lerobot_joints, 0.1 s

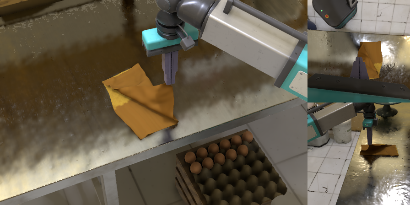R joints -83 102 170 0 -102 43, 133 671 931, 0 0 -100, -64 77 0, 1. Torso joints 540. Camera -727 350 1912, 60 25 -76, 38 -93 -1
{"j1.pos": -82.9, "j2.pos": 101.6, "j3.pos": 170.4, "j4.pos": 0.0, "j5.pos": -101.7, "j6.pos": 42.9, "grip.pos": 1, "t1.pos": 539.9}

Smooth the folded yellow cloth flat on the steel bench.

{"j1.pos": -84.2, "j2.pos": 100.8, "j3.pos": 164.6, "j4.pos": 0.0, "j5.pos": -100.9, "j6.pos": 44.2, "grip.pos": 1, "t1.pos": 539.8}
